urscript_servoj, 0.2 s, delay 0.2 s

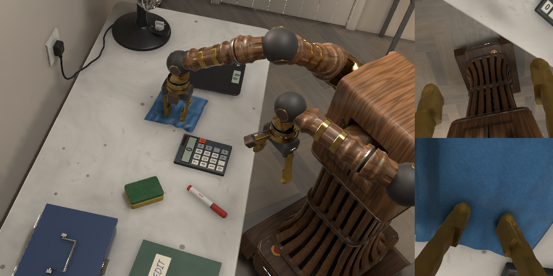R joints 130 -3 -43 91 42 -56 87, 465 -445 759, 0 0 -100, -62 79 0, 33. L joints 120 1 86 74 119 95 -106, 425 -61 920, 0 0 -100, 0 -100 0, 100. Torso joints 166. Camera 1096 444 1965, -42 -48 -77, -82 56 10
servoj([2.2606, -0.0460, -0.7456, 1.5878, 0.7306, -0.9692, 1.5131]) # right
rq_move(171) # right
servoj([2.0985, 0.0153, 1.5054, 1.3003, 2.0777, 1.6565, -1.8522]) # left
rq_move(0) # left
set_torso([0.166])

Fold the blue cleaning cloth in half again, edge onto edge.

servoj([2.2939, -0.1101, -0.7704, 1.5430, 0.7180, -1.0757, 1.5789]) # right
rq_move(204) # right
